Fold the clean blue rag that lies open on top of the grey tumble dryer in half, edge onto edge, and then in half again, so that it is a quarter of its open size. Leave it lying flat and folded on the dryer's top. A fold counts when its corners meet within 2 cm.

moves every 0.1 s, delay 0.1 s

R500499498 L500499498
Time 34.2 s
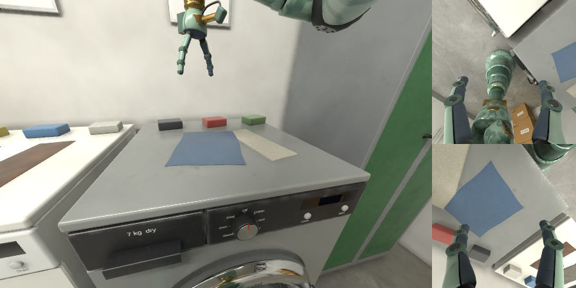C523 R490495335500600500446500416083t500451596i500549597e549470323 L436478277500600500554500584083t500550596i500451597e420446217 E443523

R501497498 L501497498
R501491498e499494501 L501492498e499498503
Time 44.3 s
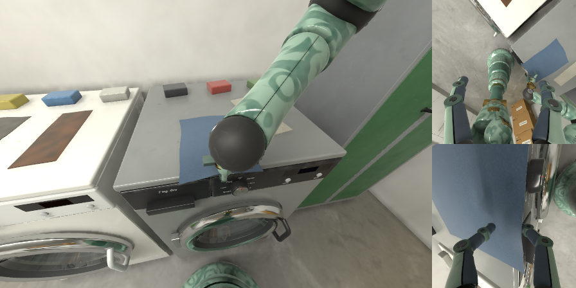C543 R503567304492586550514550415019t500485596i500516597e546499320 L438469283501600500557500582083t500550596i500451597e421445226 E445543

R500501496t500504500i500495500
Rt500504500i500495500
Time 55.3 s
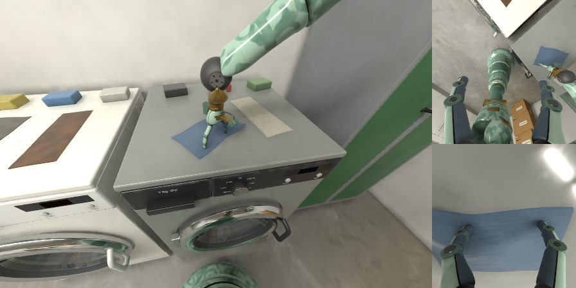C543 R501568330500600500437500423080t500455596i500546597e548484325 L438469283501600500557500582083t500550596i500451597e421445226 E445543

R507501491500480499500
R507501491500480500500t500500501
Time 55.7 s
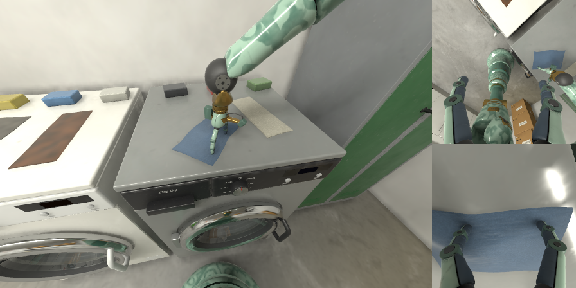C543 R504568327500600499464499407080t500454596i500545597e551482324 L438469283501600500557500582083t500550596i500451597e421445226 E445543

R508501491501480499500
R508501491500480499500
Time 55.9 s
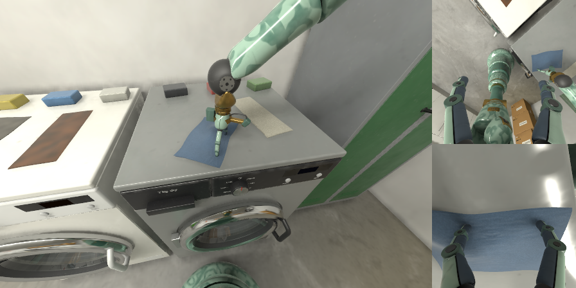C543 R505568325500600500474500403080t500454596i500544597e551482324 L438469283501600500557500582083t500550596i500451597e421445226 E445543

R508501491500480500500
R508501491500480500500
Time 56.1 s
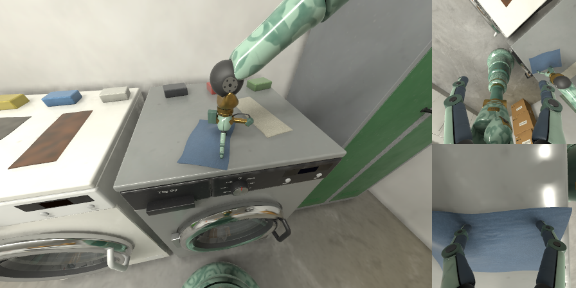C543 R507568324500600499488499401080t500454596i500544597e552481324 L438469283501600500557500582083t500550596i500451597e421445226 E445543

R508501491501480500500t500502500
R507501491501482500500
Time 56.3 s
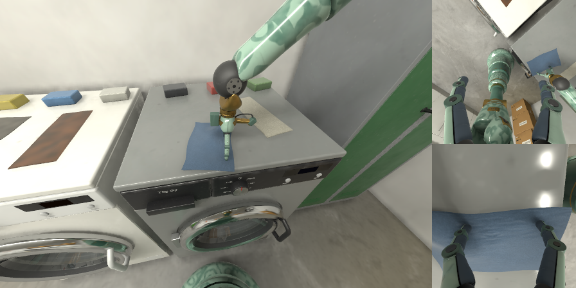C543 R508568323500600499503499400080t500453596i500544597e553481324 L438469283501600500557500582083t500550596i500451597e421445226 E445543

R506501492500486500500t500503500i500499500
R505501494500490499500t500502501
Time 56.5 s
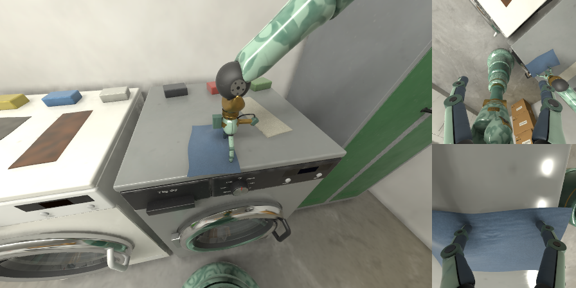C543 R509568321500600500514500401079t500455596i500544597e553480324 L438469283501600500557500582083t500550596i500451597e421445226 E445543

R503501497
hold
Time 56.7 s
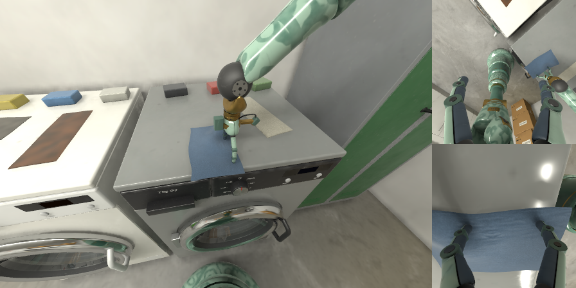C543 R510568320501600499520499402079t500454596i500544597e554480324 L438469283501600500557500582083t500550596i500451597e421445226 E445543

hold
R501490495503500501500
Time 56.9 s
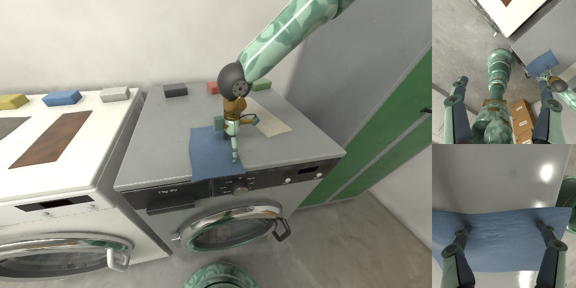C543 R510568320501600500520499402079t500454596i500544597e554480324 L438469283501600500557500582083t500550596i500451597e421445226 E445543

R500481488508500502500t500506500i500494500
R492482473514500502500i500495500
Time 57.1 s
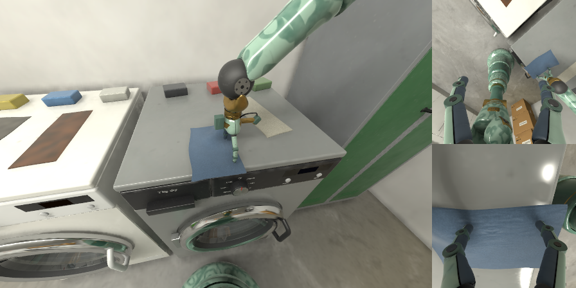C543 R510566319500600503520503402076t500456597i500543597e555479323 L438469283501600499557500582083t500550596i500451597e421445226 E445543

R483488460520501503500i500495500
R478498457524502505500t500502500i500497500
